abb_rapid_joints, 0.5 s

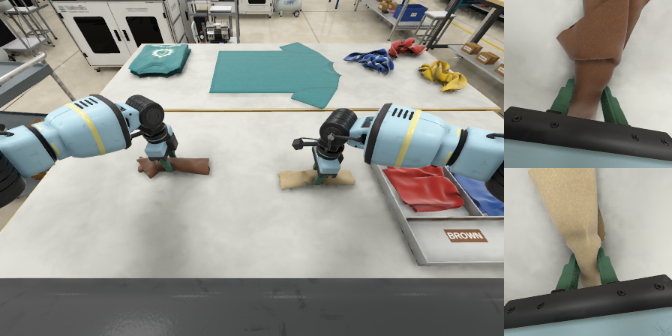R joints 100 36 -99 87 -98 75 -37, 532 -209 838, 0 0 -100, 100 0 0, 28. L joints 98 36 -93 70 84 -76 -55, 590 277 839, 0 0 -100, 100 0 0, 42. Torso joints 452. Base. Head 0 52. Camera 163 0 1360, 61 0 -79, 0 -100 0
T_ROB_R: MoveAbsJ [100.4,36.4,-98.8,87.3,-98.3,74.6,-37.1], vmax, fine, tool0;
T_ROB_R: g_MoveTo 27.8;
T_ROB_L: MoveAbsJ [98.2,35.9,-93.3,69.6,84.0,-76.4,-55.2], vmax, fine, tool0;
T_ROB_L: g_MoveTo 42.1;
Set_torso [452.2];
Set_base [0.0,0.0,0.0];
Set_head [0.0,52.0];

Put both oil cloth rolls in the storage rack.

T_ROB_R: MoveAbsJ [102.2,37.1,-97.7,88.9,-97.1,76.8,-36.6], vmax, fine, tool0;
T_ROB_R: g_MoveTo 17.9;
T_ROB_L: MoveAbsJ [100.0,37.0,-92.3,71.6,84.5,-78.8,-54.6], vmax, fine, tool0;
T_ROB_L: g_MoveTo 32.2;
Set_head [-0.1,52.0];
